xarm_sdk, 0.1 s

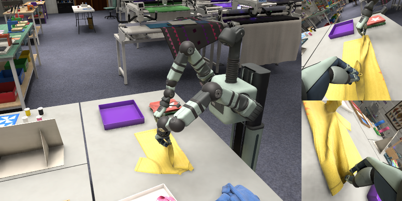R 434 -143 45, -7 -3 -100, 93 36 -8, 0, tips 13 34 104, 15 46 105, 6 38 53, -9 36 47. L 497 156 118, -49 0 -87, -44 86 25, 0, tips 13 -33 106, 19 -43 106, 3 -42 107, -10 -38 102. Base. Camera 896 1185 893, -26 -86 -44, -95 30 -3
right.set_servo_cartesian([434.0, -143.2, 45.2, -175.5, 0.2, 111.3])
right.set_gripper_position(0)
right.move_thumb(13.3, 34.4, 103.9)
right.move_index(14.6, 45.8, 105.0)
right.move_middle(5.6, 37.9, 52.9)
right.move_ring(-8.6, 36.0, 47.3)
left.set_servo_cartesian([497.3, 155.9, 118.5, 164.1, -25.4, -145.9])
left.set_gripper_position(0)
left.move_thumb(12.8, -32.6, 106.0)
left.move_index(18.9, -43.4, 105.9)
left.move_middle(3.3, -42.3, 107.0)
left.move_ring(-10.4, -37.7, 102.4)
base.move(0.0, 0.0, 0.0)

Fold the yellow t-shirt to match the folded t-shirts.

right.set_servo_cartesian([428.5, -143.1, 58.7, -174.7, -0.1, 112.2])
right.move_thumb(14.1, 43.8, 100.7)
right.move_index(15.3, 36.3, 101.4)
right.move_middle(5.5, 37.9, 53.3)
right.move_ring(-8.6, 36.7, 47.8)
left.set_servo_cartesian([482.8, 154.1, 130.7, 165.6, -23.4, -146.6])
left.move_thumb(13.6, -50.4, 100.0)
left.move_index(17.2, -34.4, 102.8)
left.move_middle(3.8, -36.1, 103.8)
left.move_ring(-10.4, -38.4, 102.4)
base.move(-0.1, 0.0, 0.0)
